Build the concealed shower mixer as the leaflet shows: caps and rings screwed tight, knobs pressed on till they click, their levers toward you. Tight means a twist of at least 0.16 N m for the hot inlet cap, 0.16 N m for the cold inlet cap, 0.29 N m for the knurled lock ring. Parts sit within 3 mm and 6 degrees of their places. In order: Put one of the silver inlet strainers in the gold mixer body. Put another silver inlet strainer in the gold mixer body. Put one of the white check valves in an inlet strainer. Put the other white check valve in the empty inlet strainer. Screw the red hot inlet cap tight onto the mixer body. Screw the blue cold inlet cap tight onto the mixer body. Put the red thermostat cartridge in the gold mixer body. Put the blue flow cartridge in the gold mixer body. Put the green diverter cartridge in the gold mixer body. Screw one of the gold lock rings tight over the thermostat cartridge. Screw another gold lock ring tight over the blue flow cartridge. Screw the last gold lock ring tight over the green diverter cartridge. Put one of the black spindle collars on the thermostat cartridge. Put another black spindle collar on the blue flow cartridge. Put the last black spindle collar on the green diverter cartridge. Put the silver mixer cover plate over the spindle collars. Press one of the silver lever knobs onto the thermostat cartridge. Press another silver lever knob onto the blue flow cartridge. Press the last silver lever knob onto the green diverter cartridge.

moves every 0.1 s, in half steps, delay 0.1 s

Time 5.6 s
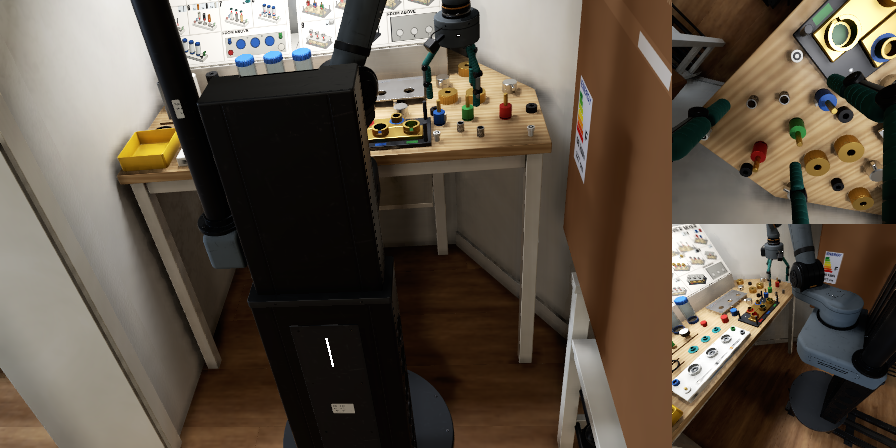C537 R548683595500600500401500511117e511578562

R500522500500500500460
R500522500500500500460
R501522502500500500460
R501522502500500500460
R499522503500500500460
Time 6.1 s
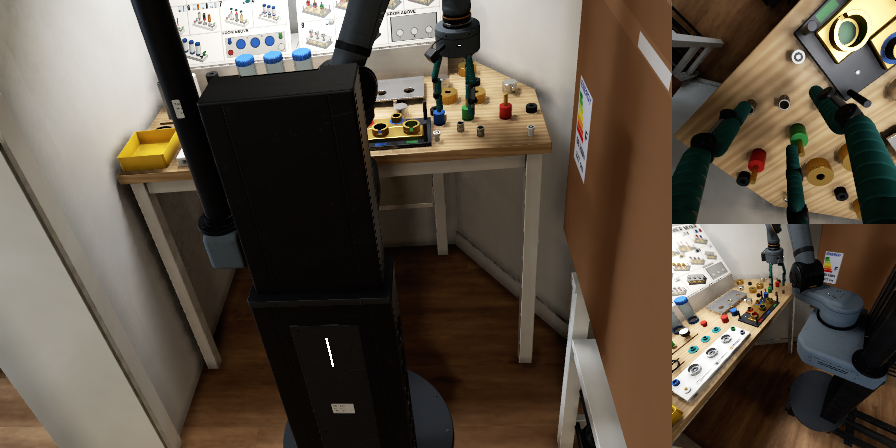C537 R549689596500600500401500511072e513580564

R498522501500500500462
R500522500
R500522500
R500528500
R500534500
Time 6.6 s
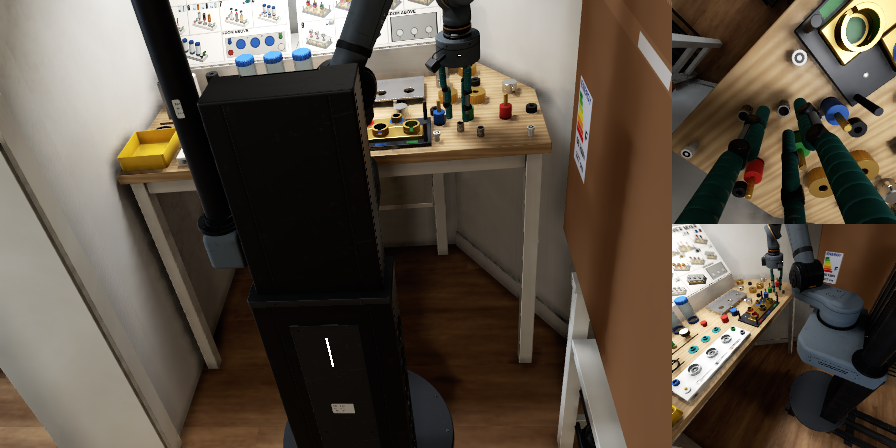C537 R548696596500600500401500511034e516583566

R503528501
R502516499
R500506500
hold
hold
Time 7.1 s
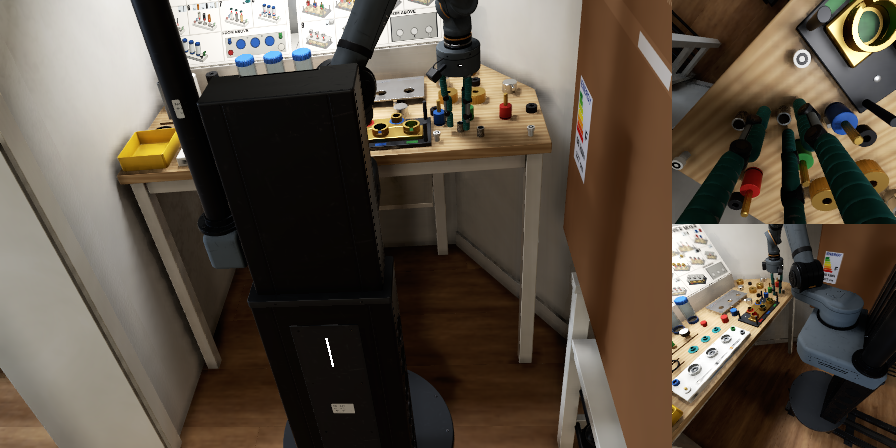C537 R549700596500600500401500511034e517585568

R500500500500500500477
hold
R500502500
hold
hold
hold
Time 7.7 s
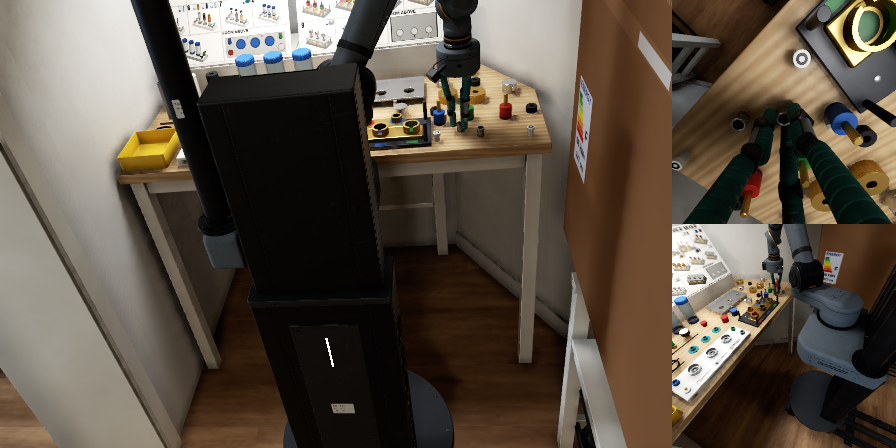C537 R549700596500600500401500511017e517585568

hold
R500500500500500500494
hold
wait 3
R500488500
R499474498
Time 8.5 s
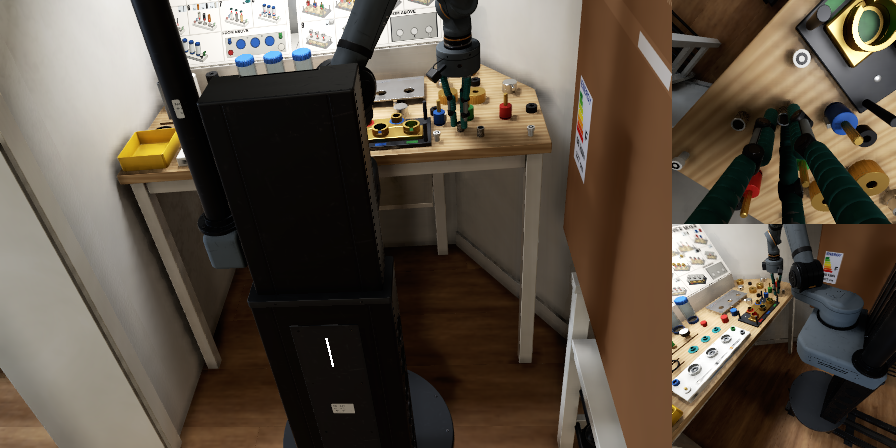C537 R549700596500600500401500511016e517585568

R499452498
R492438503
R471446510
R446462517
R417478524
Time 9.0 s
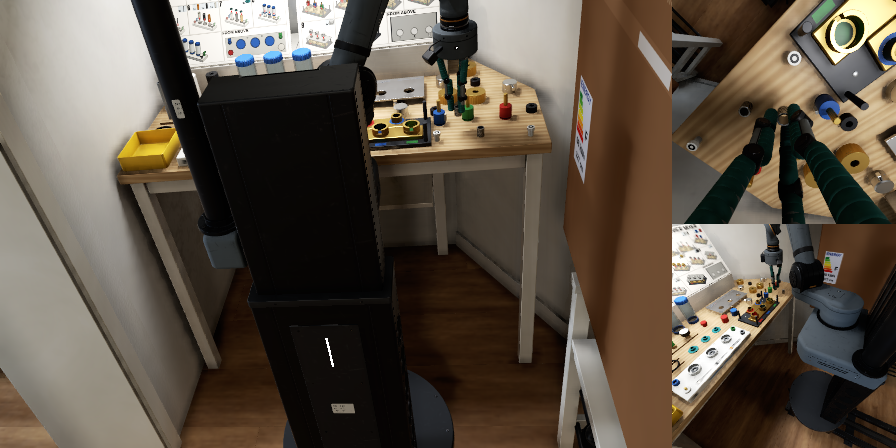C537 R544687597500600500401500511016e508578563

R397490530
R390498533
R392498533
R394498532
R397498530
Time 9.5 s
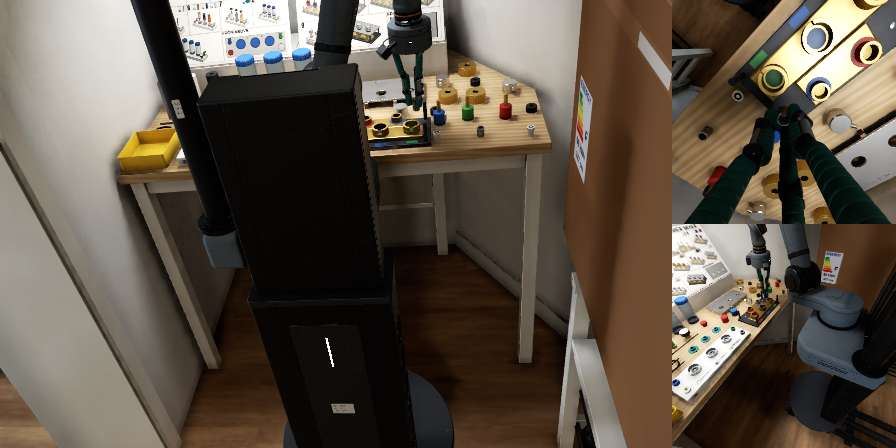C537 R517685605500600500401500511016e489575566

R399502529
R406504529
R425510524
R448516516
R474518508
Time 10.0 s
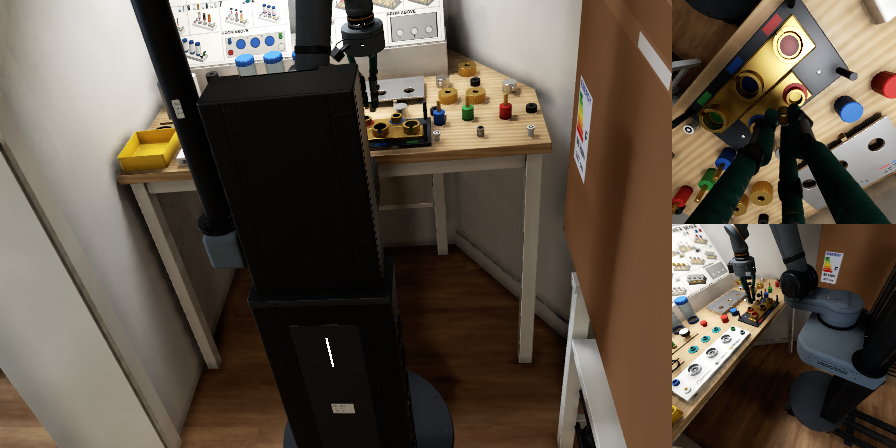C537 R493686612500600499401500511016e477575570

R492516503
hold
hold
hold
R502504499
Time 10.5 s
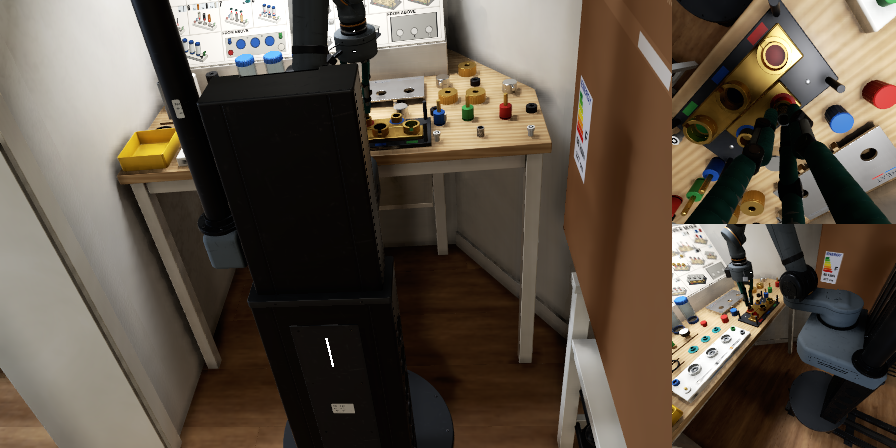C537 R491689612500600500401500511016e477576571

R502508499
R502510499
R501508497
hold
R502504499
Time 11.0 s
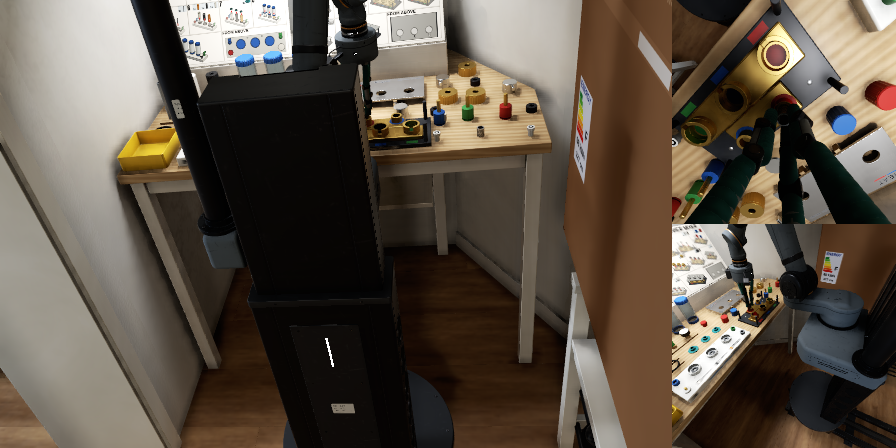C537 R491690612500600500401500511016e477576571

R500504500
R501504502
R499504503
R498504501
hold
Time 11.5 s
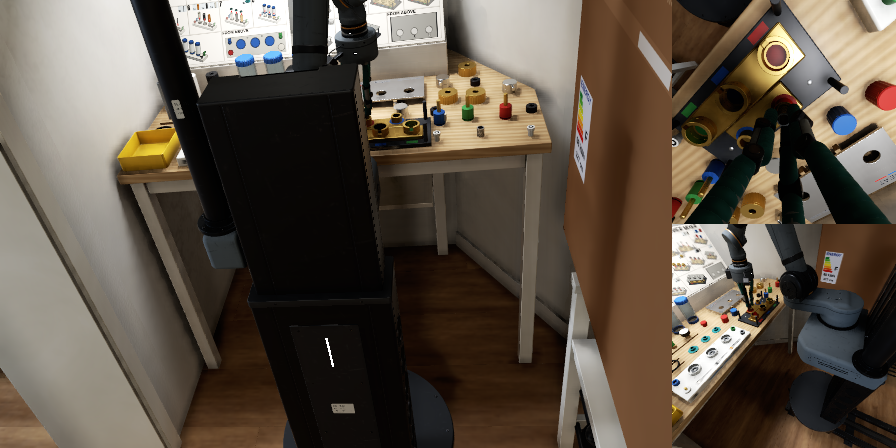C537 R491690612500600500401500511016e477576572

R497502499
hold
R500504500
hold
hold
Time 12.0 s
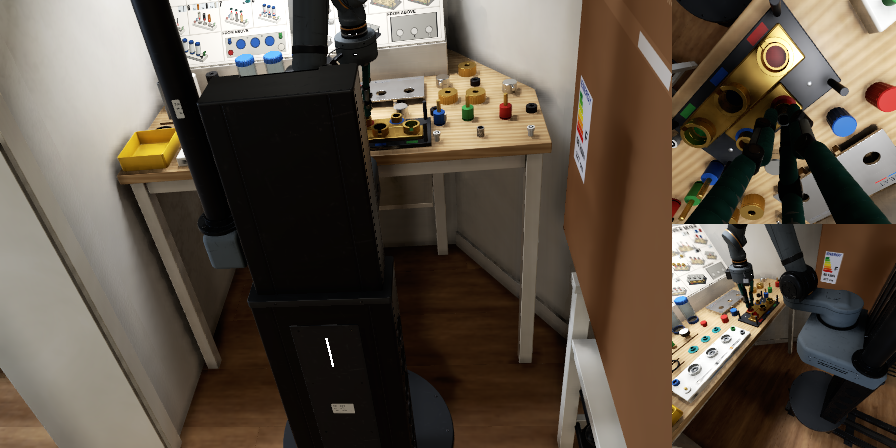C537 R491691612500600500401500511016e477576572

hold
R500504500
R500510500
R500514500
R500512500500500500515
R501506502500500500512
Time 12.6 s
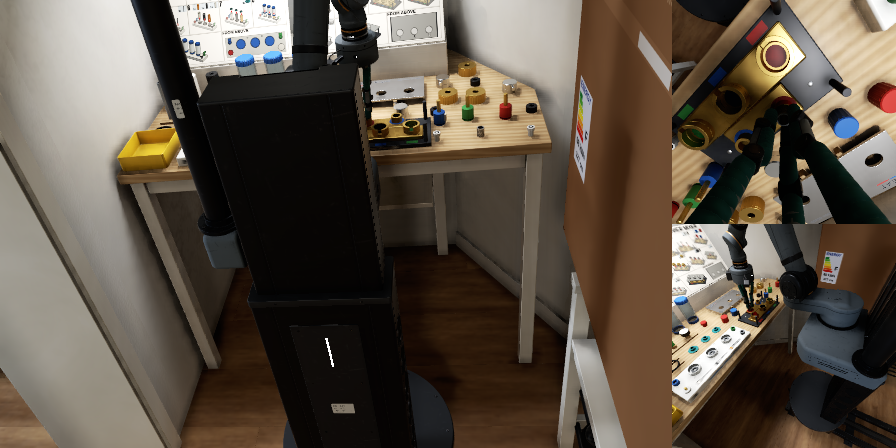C537 R491693612500600500401500511016e478577573

hold
R500500500
R500498500
R502490499
R507480496500500500506
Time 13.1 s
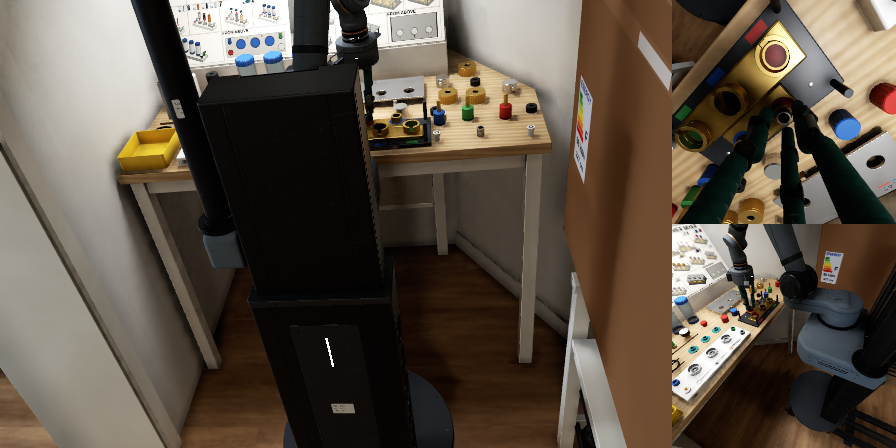C537 R491693612500600500401500511028e478577573

R524474489
R545474482
R572484471500500500500
R590496466500498500500
R599502461
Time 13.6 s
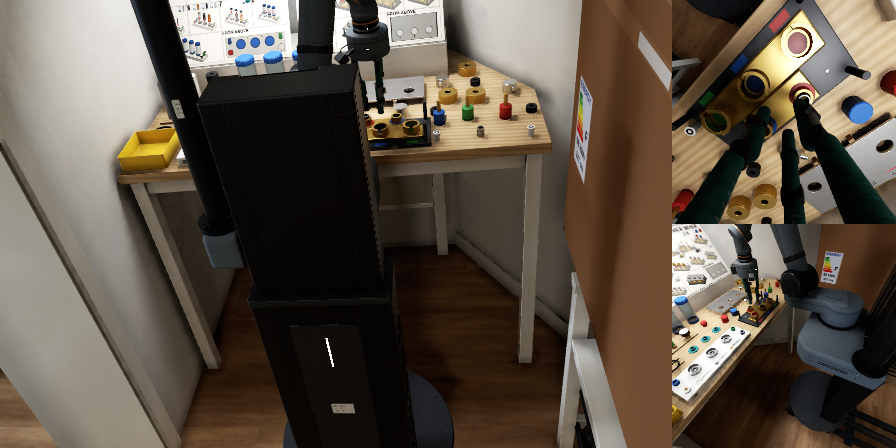C537 R503688607500600500401500511034e486575567

R601504461
R600504462
R600504462499498498500
R603504463
R603504463
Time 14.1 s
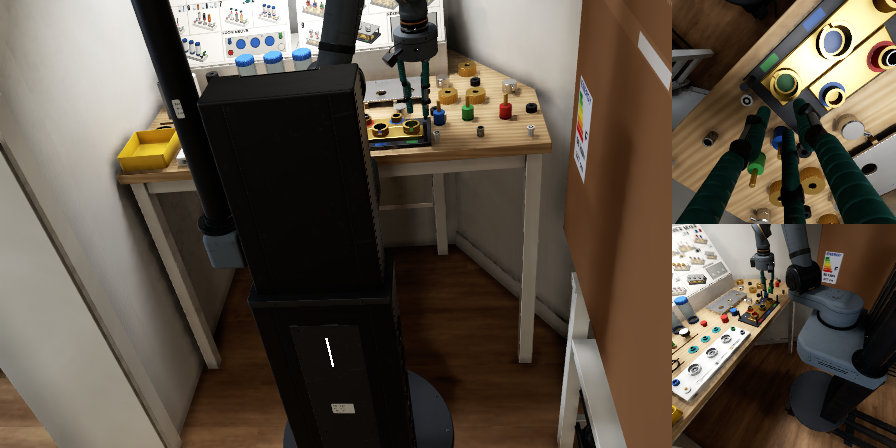C537 R533689596500600500400500509034e503577563

R600502462
R595502463
R582506467502498499500
R565510476
R539510486
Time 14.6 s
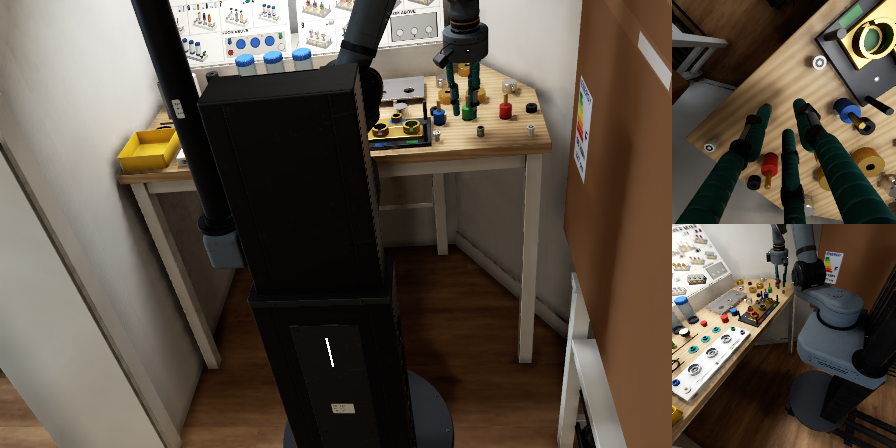C537 R555690588499600500400499508034e520581559

R516508494
R503504501
hold
hold
R502510499
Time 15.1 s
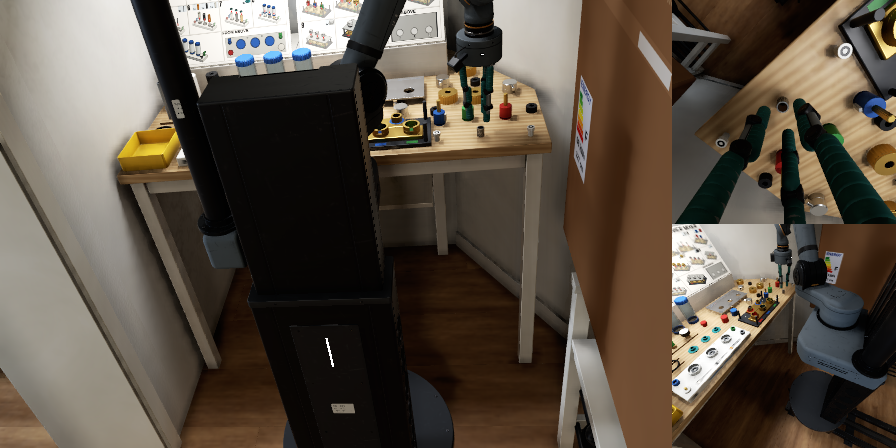C537 R559691587500600500400500508034e522581559

R501520497
R499530498
R499534498
R499526498
R502516499
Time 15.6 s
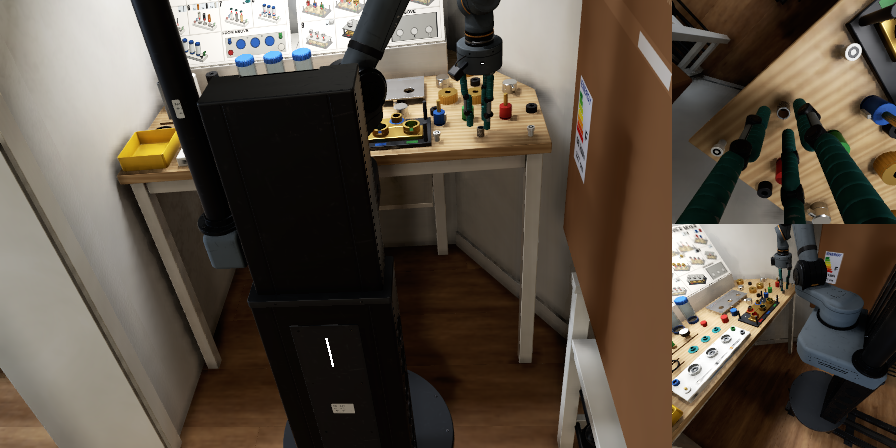C537 R559698586500600500400500508034e524584561

hold
hold
R500500500
R500502500500500500477
hold
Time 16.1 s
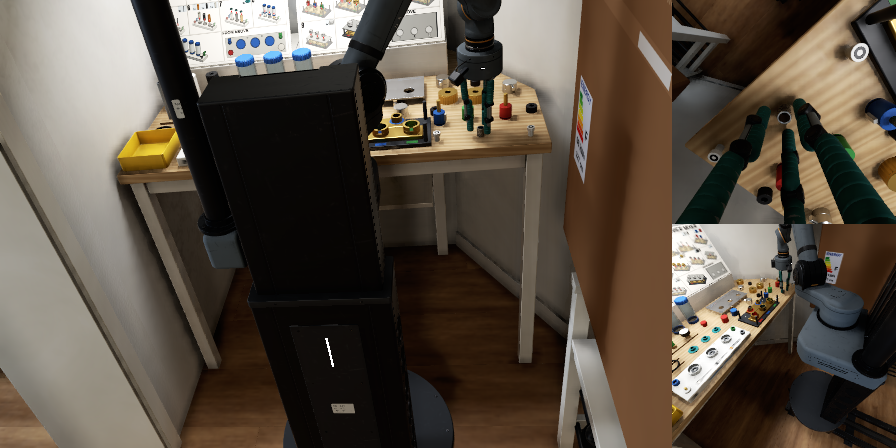C537 R559700586500600500400500508034e525585561

hold
hold
hold
hold
hold
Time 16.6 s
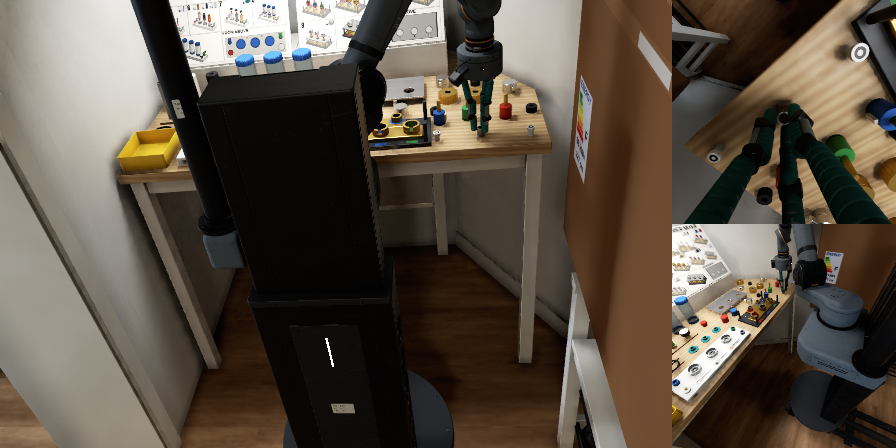C537 R559700587500600500400500508016e525585561

R500500500500500500494
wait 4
R496492501
R491482504
R473474513
R452470522
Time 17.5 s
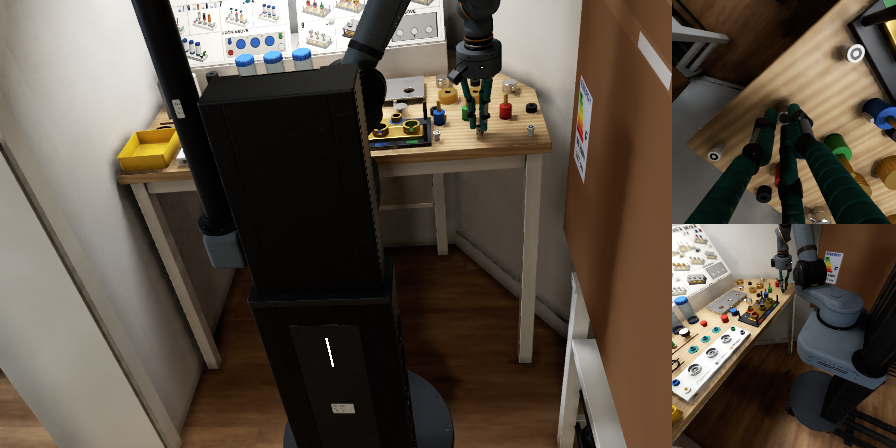C537 R558697587500600501400500508016e522583561

R430472535
R415476545
R410480548498500501500
R409480547
R410480546
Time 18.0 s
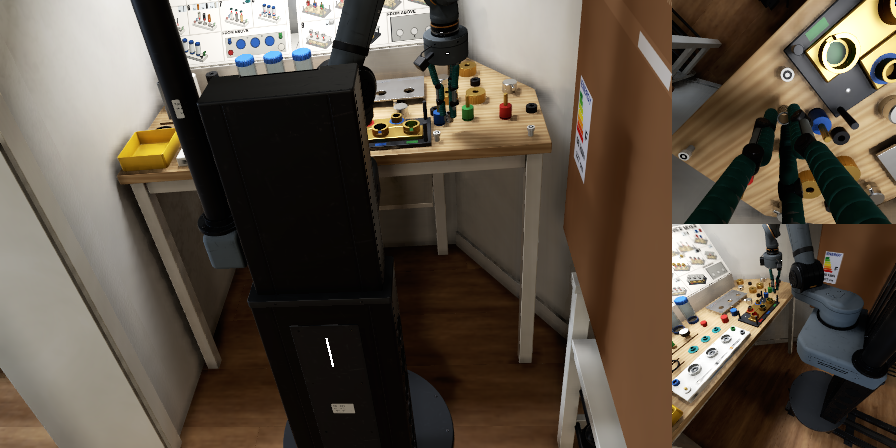C537 R537690598501600500400501508016e504578565

R412482544
R413484543
R420486539
R440496528
R460508519
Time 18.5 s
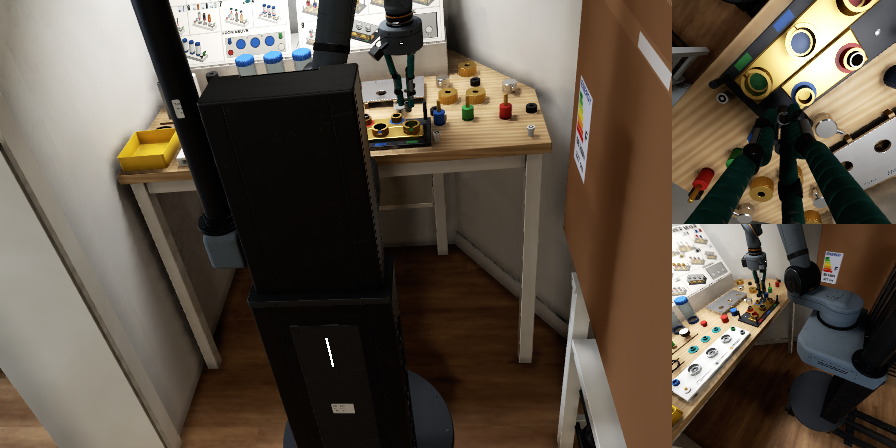C537 R514686608500600500400500508016e490576568

R479514509
R492514503
hold
hold
hold
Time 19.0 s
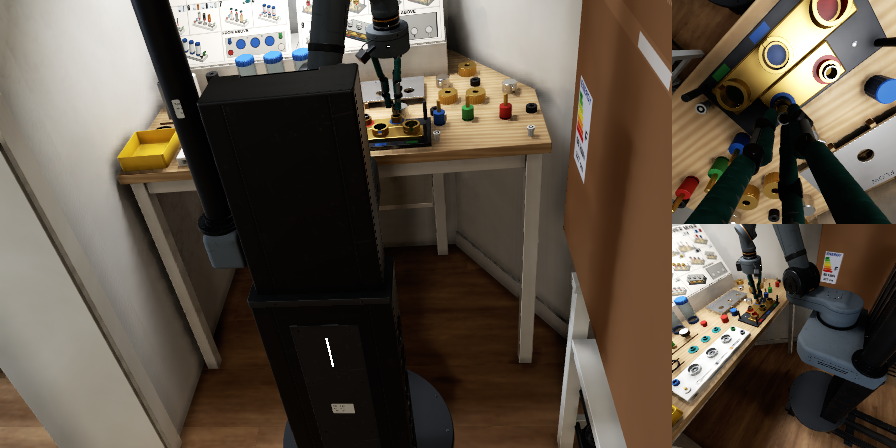C537 R510688610500600500400500508016e489577570

R502504499
R502508499
R501510497
R501508497
R502506499
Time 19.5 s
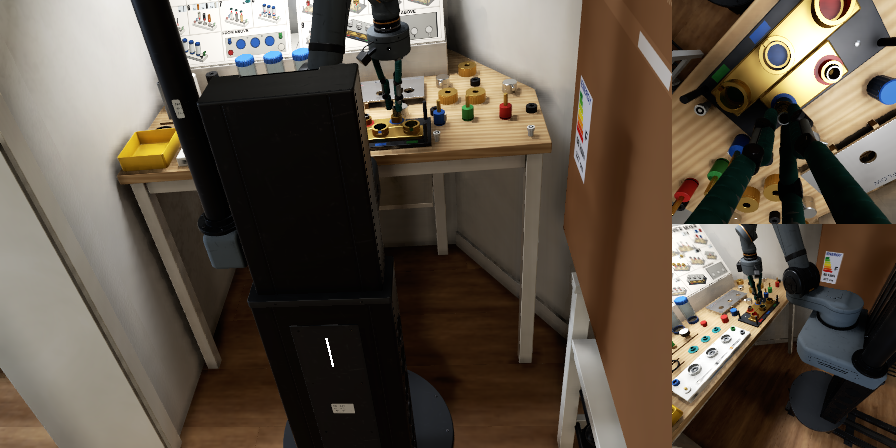C537 R510690610500600501400500508016e490577570

hold
R503504501
R501504502
hold
R498504501
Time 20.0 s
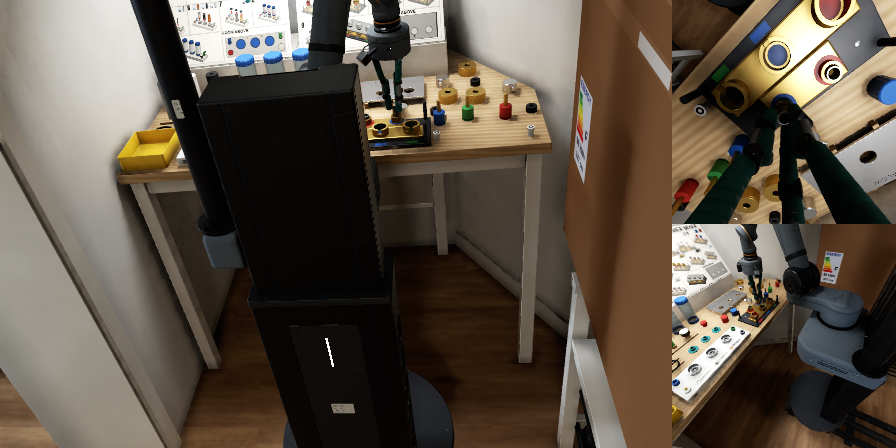C537 R510690610500600500400500508016e490577571

hold
R499504498
hold
R500502500
hold
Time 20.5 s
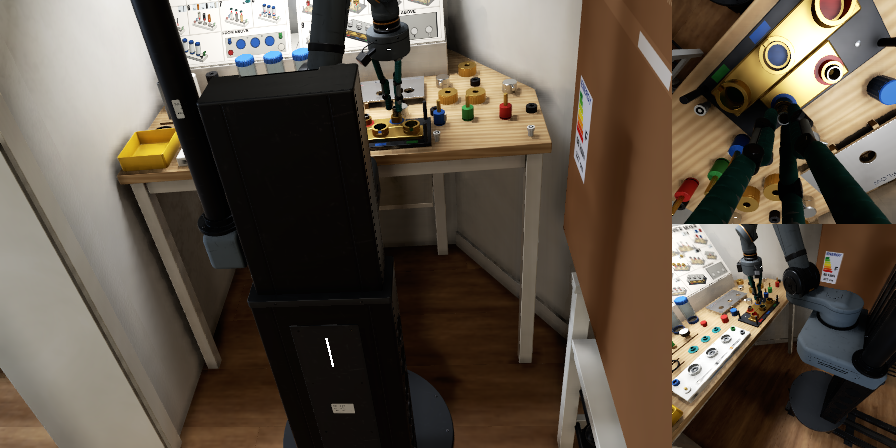C537 R510690610500600500400500508016e490577570

hold
R500504500
hold
hold
R498504501
hold
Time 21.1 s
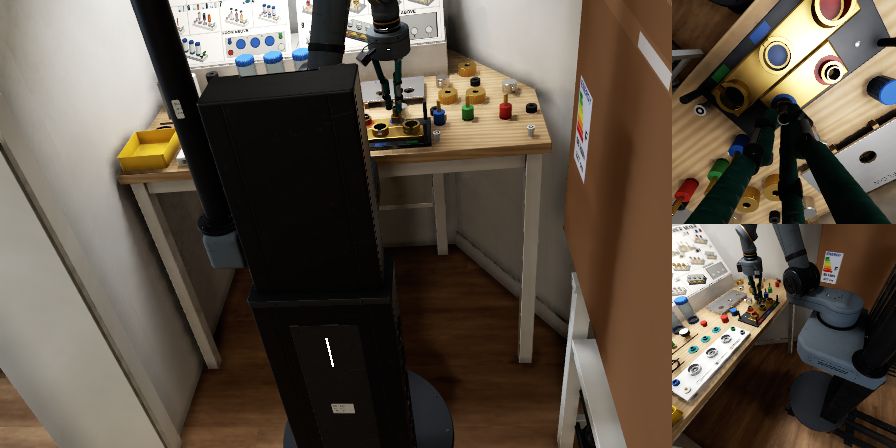C537 R510690610500600500400500508016e490577570

R497504499
R499504498
R501504497
R504500499
R504500502
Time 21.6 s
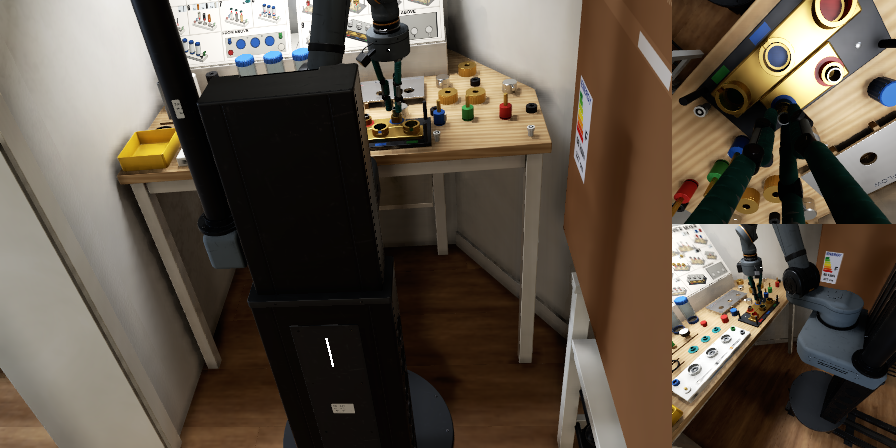C537 R510690610500600500400500508016e490577570

R502502503
R501504504
R499504503
R500504500
hold
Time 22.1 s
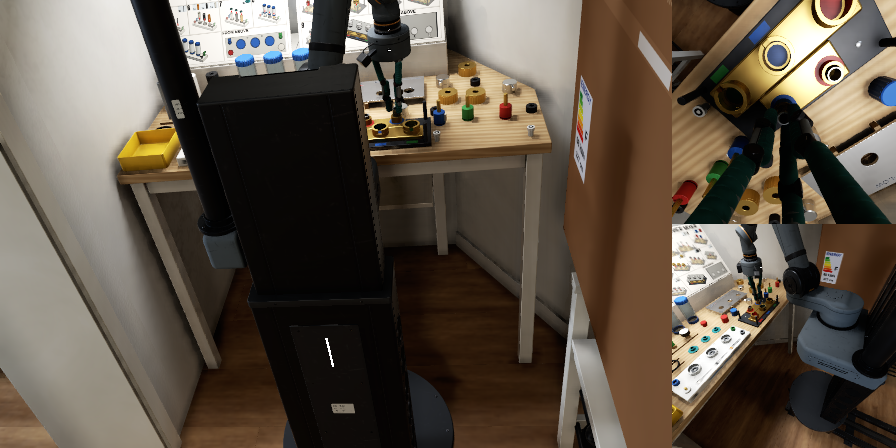C537 R510691610500600500400500508016e490577571

hold
hold
R500506500
R500510500
R500512500
R500510500500500500514
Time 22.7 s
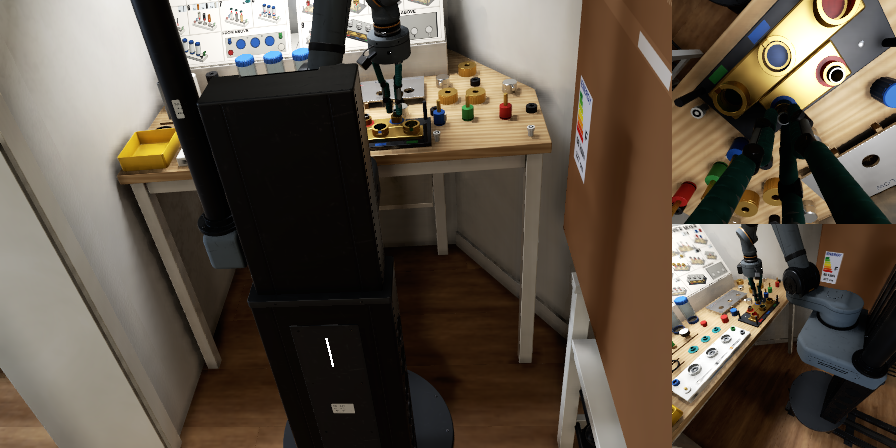C537 R510693610500600500400500508016e490578572

R500506500500500500511
hold
hold
hold
R499490498
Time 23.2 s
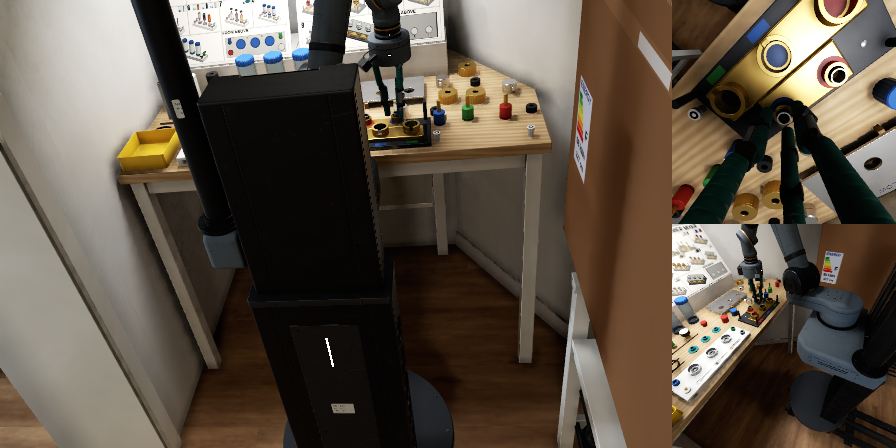C537 R510694610500600500400500508027e491578572

R501478497
R507466493500504500500
R514460486500510500507
R532466472500522500500
R548478456500532500500
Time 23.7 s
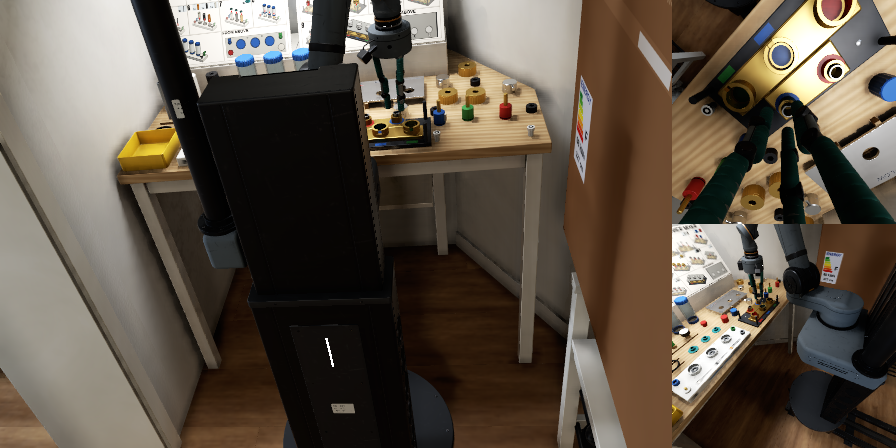C537 R512686607500600500401500514029e490575566

R564490441498540501500
R568498433498546501500
R563506436500544500500
R552514448499536498500
R533526466497522499500
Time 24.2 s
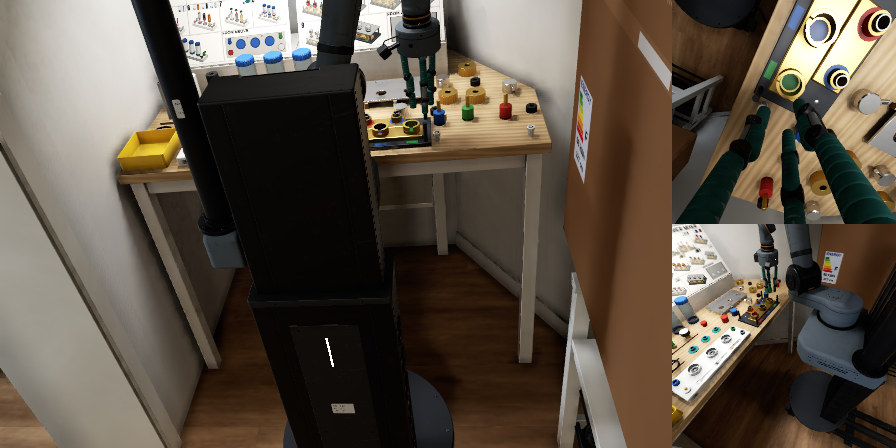C537 R529685592500600501413499550034e498574558

R517534482497512499500
R507532493
R502520499
R500510500
hold
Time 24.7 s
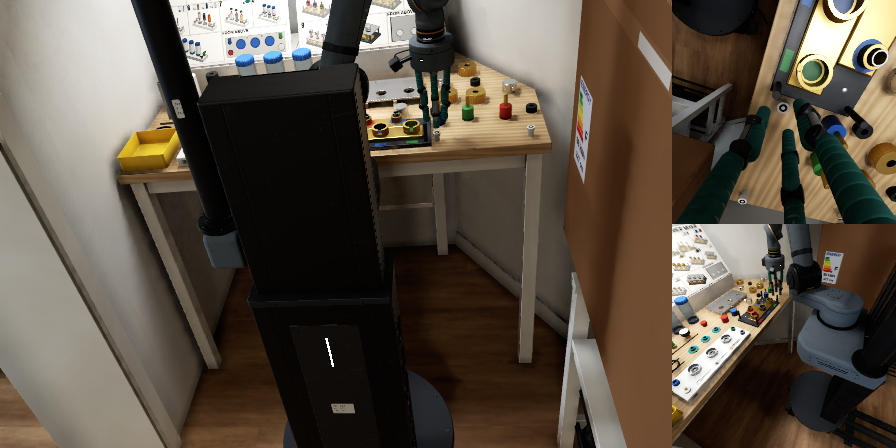C537 R533692588500600499418500557034e503576560

hold
hold
R500508500
R500520500
R500530500
R500532500
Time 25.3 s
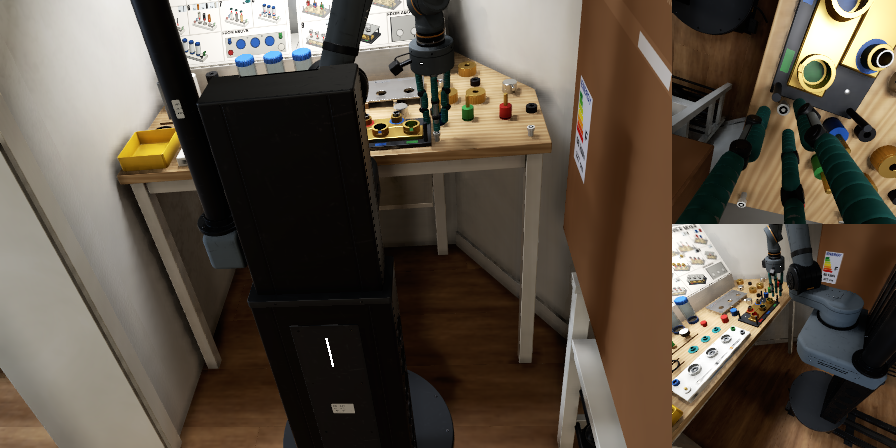C537 R533696588500600499418500557034e505577562

R500524500502500499500
R500514500
hold
hold
R500500500
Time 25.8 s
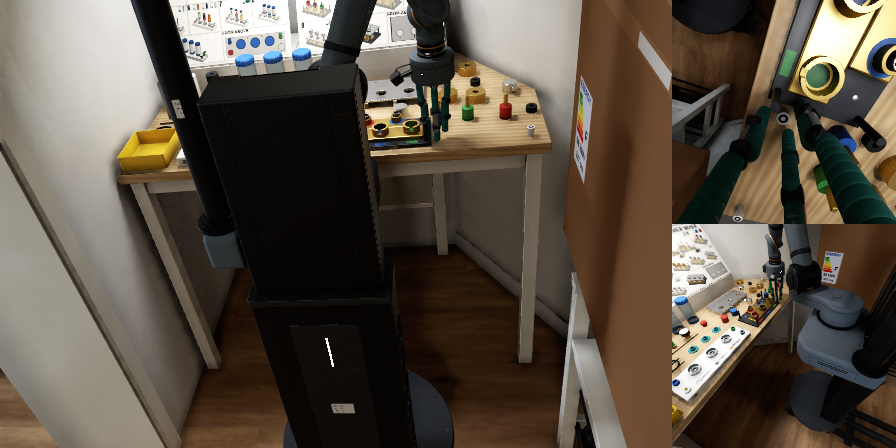C537 R533699588500600500418500557034e506579564

R500500500500500500477
hold
R501502502
hold
R500500500
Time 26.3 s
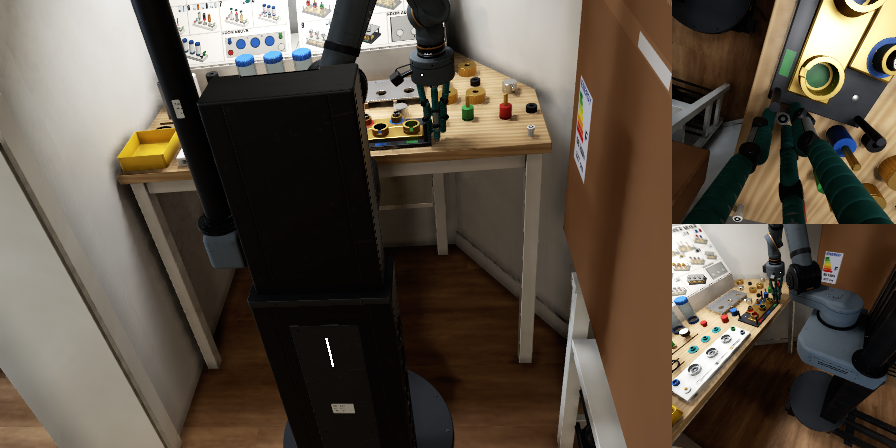C537 R533700588500600500418500557017e506579564

hold
hold
R500500500500500500494
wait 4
R500488500
R500474500
